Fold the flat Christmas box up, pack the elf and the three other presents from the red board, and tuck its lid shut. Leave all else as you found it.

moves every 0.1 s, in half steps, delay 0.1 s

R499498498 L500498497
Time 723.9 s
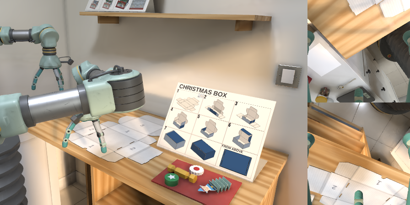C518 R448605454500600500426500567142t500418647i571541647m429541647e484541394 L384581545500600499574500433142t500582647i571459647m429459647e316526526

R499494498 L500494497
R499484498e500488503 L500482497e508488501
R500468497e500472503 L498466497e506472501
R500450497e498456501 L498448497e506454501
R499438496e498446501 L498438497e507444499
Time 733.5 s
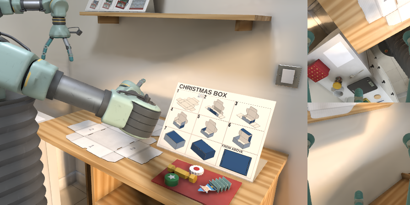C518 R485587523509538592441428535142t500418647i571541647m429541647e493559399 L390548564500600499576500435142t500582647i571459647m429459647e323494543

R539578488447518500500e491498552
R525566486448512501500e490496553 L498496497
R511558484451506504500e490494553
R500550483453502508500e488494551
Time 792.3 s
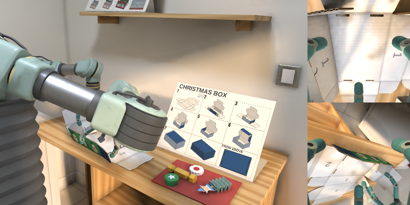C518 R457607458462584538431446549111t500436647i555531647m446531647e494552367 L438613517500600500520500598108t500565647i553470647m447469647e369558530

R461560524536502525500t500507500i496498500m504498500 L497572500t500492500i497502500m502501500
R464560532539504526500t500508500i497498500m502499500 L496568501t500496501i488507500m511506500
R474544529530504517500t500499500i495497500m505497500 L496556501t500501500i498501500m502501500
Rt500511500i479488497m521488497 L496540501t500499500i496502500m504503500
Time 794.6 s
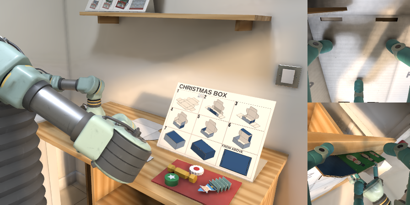C518 R449620466450563559443425533088t500447647i545526647m455526646e487566363 L438631517501600499520501598094t500556647i547473647m451472647e368569524

R539500538 Li509497501m490498500
R547486542498500501500
R548476547496500505500 Li509496501m491498499
R539472556493498510500
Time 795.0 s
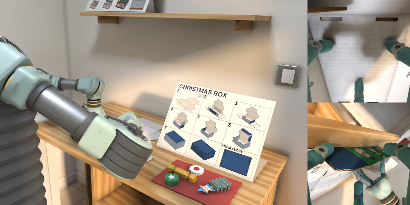C518 R456620471450563559443425533088t500448647i545526647m455526646e488567367 L438631517501600499520501598095t500555647i547473647m450472647e369569524

R530470563490498517500
R520470567491498522500 Li509496501m496498500
R507474570495500526500 L489524498t500496500i498502501m504501501
R490478567502500529500t500501499 Lt500491500i489506500m513506501
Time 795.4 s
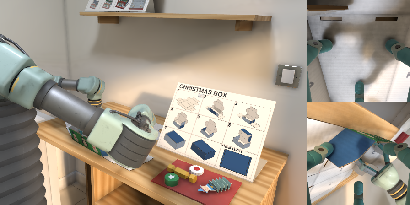C518 R461615482443561555451421536089t500447647i545526647m455526646e490567379 L439631517500600499520501598097t500555647i547473647m447471646e369568524

R470484560509500526500 Lt500485499i482511498m520510499
R452492546514500522500 Lt500484499i479512498m523512499
R437502530513500518500t500503500 Lt500492499i484509499m519509499
R431510514511500512500 Lt500501500i495502500m509504500
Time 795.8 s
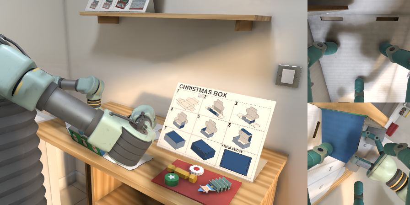C518 R456613491434549557463413532089t500447646i545526647m455526646e487572388 L438631517501600500520500598073t500544646i537479645m458477646e368569524

R427516500 Lt500505501i504497502m502501501
R440514493 Lt500506501i506496502m499499501
R461508494 Lt500507501i508495502m498498501
R501498502t500501501 Lt500508501i509494502m497497501
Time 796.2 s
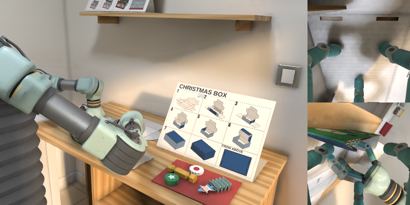C518 R445615492432544559467410529088t500448646i545526647m455526646e483577388 L438631516501600500520500598071t500544646i535480645m460477645e368569524

R546486508497500500500t500500501 Lt500508501i510494502m496497501
R578480501494500495500 Li510494502m495497501
R590484483486500485500t500499500 Lt500507501i511494502
R590492473477500472500t500503499i496498500m505498500 Lm494497501
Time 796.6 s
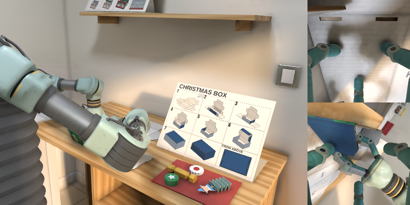C518 R454613491434548558464412531088t500449647i545526647m455526646e486574388 L439631517501600500520499598074t500547646i535480645m460477645e368569524

R593496478467500462500t500515497i481489497m519489497 Li511494502
R594502505461500454500t500503500i497499500m503499500
R591516534456500451500t500505497i496498496m504498496e526428595 Lt500506500
R585528556454500449500t500506493i493496487m507496487e511438624
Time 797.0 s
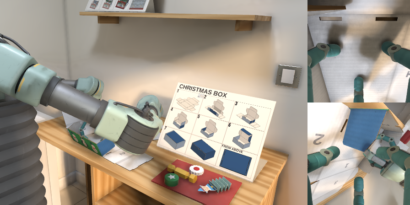C518 R469614489445569547448428545069t500456646i536521646m464521645e491565390 L439631517502600501520499598075t500549647i535480645m460477645e368569524

R583534568454500449500t500511489e493446640
R582534569456500448500t500512492i496498499m504498499e476454651 Lm494497501
R582534569456500448500t500511495i489494497m511493497e456460661
R568528557465500456500t500497501i498499497m502499498e452470639 Li512494502
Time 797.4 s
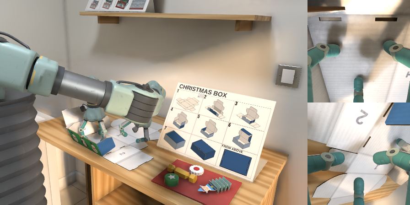C518 R484621499469592526431460560048t500470635i528516637m472516636e491555412 L439631517501600500520500598077t500552646i535479645m460476645e368569524

R539516536477500472500t500496499i501500496m499500496
Rt500498498i504502499m496502499
Ri502501500
hold
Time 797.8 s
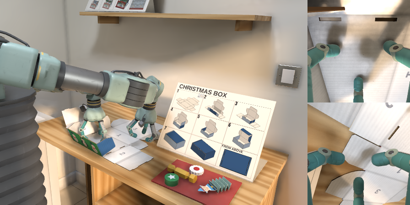C518 R492624505484598513426479564045t500469634i526515633m474515633e485551430 L439631517501600500520500598077t500552646i535479645m460476645e368569524

Rt500501499
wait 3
R496500498
hold
hold
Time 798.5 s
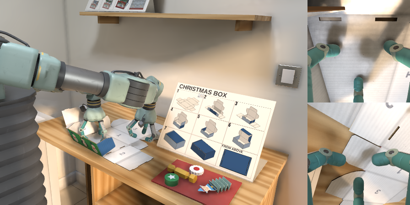C518 R492624505484598513426479564044t500470632i526515633m474515633e485551429 L439631517501600500520500598077t500552646i535479645m460476645e368569524

hold
R496522501
R495546504
R492560503
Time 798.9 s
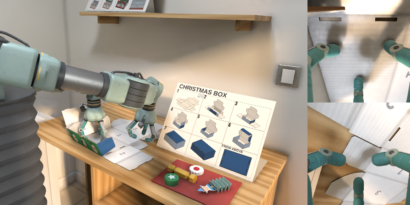C518 R491626505484598513426479564045t500470632i526515633m474515633e485551430 L439631517501600500520500598077t500552646i535479645m460476645e368569524

R494550505
R490532507
R487514510
R486504511
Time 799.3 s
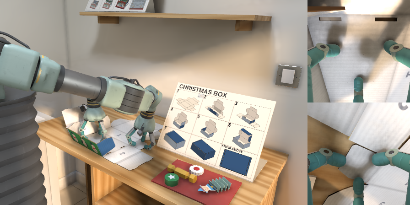C518 R491634505484598513426480564044t500471631i526515633m474515633e482556432 L439631517501600500520499598078t500552646i535479645m459476645e368569524

R481504512t500499502
R483504510501500502500
R486502508t500500503
R486494508
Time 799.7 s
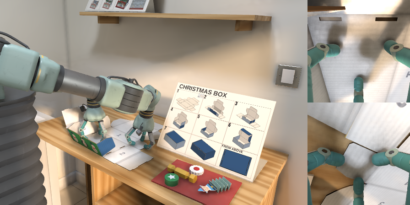C518 R490634506485598513426480565046t500468631i526515633m474515633e481556433 L439631517501600500520499598078t500553646i536479645m459476645e368569524

R486482508501500502500t500502503
R486474508503500500500t500503502
R491468504504500499500
R492466503507500500500t500501499
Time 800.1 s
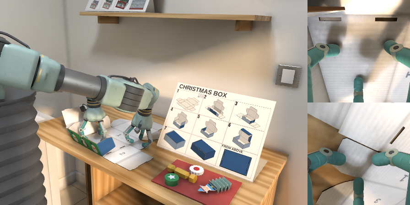C518 R488631508485598514426480565044t500470634i526515633m474515633e481556433 L439631517501600500520500598078t500552646i536478645m460476645e368569524

R489468506513500500500
R486464511522498503500t500500499
R479460516535498506500t500499499
R473458518540496513500
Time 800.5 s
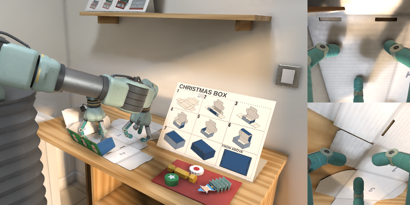C518 R486626509484596522426473562044t500470633i526515633m474515633e485554429 L439631517501600500520500598078t500552646i536479645m459476645e368569524

R470460520542496519500
R464468525538494527500
R461476532534494529500
R453490538527492530500
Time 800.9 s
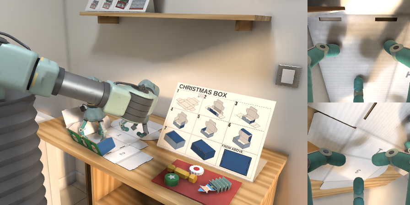C518 R480619514471584545430449550045t500470633i526515633m474515633e487559419 L439631517501600500520500598078t500552646i536479645m459476645e368569524

R451502542522494523500
R448514544514496515500
R450526543e469520536
R453538538
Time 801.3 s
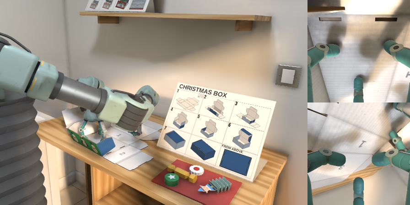C518 R473620521461576552435437542045t500470633i526515633m474515633e484564421 L439631517501600500520500598078t500552646i536479645m459476645e368569524

R463544530
R476534518
R489514506
R507482490
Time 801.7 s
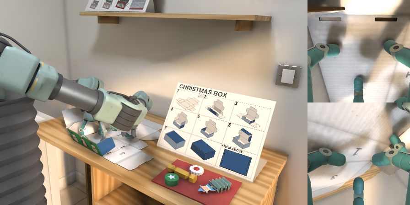C518 R467626526460576552435437542045t500470633i526515633m474515633e479567426 L439631517501600500520500598078t500552646i536479645m459476645e368569524

R520460477
R536452465
R546454455
R559446436492500496500
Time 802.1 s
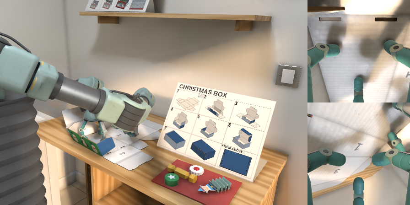C518 R471621522461576552435437542045t500470633i526515633m474515633e482565423 L439631517501600500520500598078t500552646i536479645m459476645e368569524

R567440412483502490500
R570452387471502484500
R567478370463504480500
R553514360459504478500
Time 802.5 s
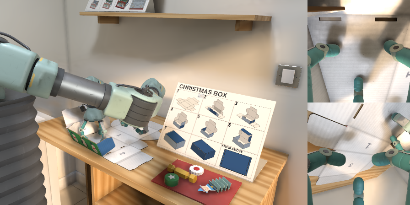C518 R483613506466583545432446549045t500470633i526515633m474515633e491557412 L439631517501600500520499598078t500552646i536479645m459476645e368569524

R538540357456504478500
R523558358456502478500e518476441
R515562366459502478500
R509544406471502484500
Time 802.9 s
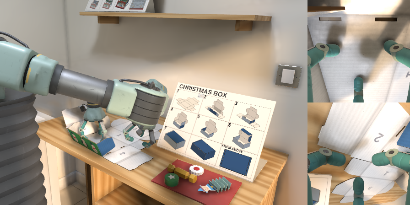C518 R490620481479595523428469562045t500470633i526515633m474515633e496551400 L439631517501600500520500598078t500552646i536479645m459476645e368569524

R503522450
hold
hold
hold
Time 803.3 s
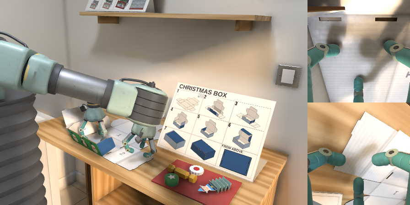C518 R491624472484598514427479565045t500470633i526515633m474515633e497550395 L439631517501600500520500598078t500552646i536479645m459476645e368569524

R497498502499500498500
hold
R498498521
R502498556
R504498589
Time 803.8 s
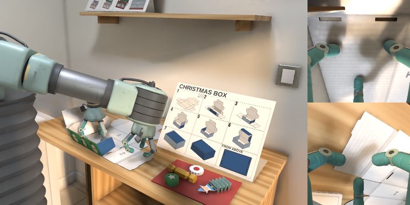C518 R491624472485598514427479565045t500470633i526515633m474515633e497550396 L439631517501600500520499598078t500552646i536479645m459476645e368569524

R503498608
R503496610
R501496612
R498510601
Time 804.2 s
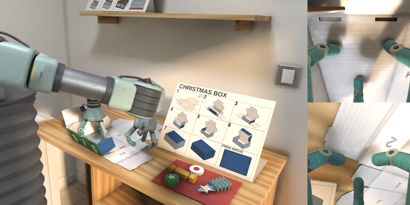C518 R492624488484598513427479565045t500470633i526515633m474515633e493551412 L439631517501600500520500598078t500552646i536479645m459476645e368569524

R491538584500498500500
R489552558
R490548530
R496534511
